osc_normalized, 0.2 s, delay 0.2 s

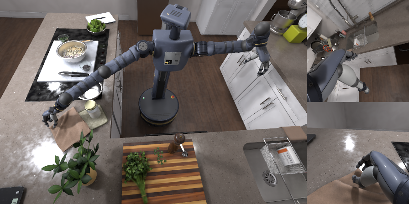R 569 -827 52, 56 -13 -82, -23 -97 0, 14, tips 15 26 124, 15 68 125, 7 44 74, -10 40 66, -21 39 59. L 380 440 345, 0 0 -100, -91 -42 0, 96, tips 15 12 123, 21 -106 124, 4 -106 125, -13 -107 122, -28 -104 102. Camera 984 -281 965, -52 11 -85, 9 99 7

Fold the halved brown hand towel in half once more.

[0.003, 0.002, -0.031, 0.000, 0.000, 0.000, 0.68, 0.000, 0.000, 0.000, 0.000, 0.000, 0.000, 0.000, 0.000, 0.000, 0.000, 0.000, 0.000, 0.000, 0.000, 0.000, 0.000, 0.000, 0.000, 0.000, 0.000, 0.000, -1.00, 0.000, 0.000, 0.000, 0.000, 0.000, 0.000, 0.000, 0.000, 0.000, 0.000, 0.000, 0.000, 0.000, 0.000, 0.000]
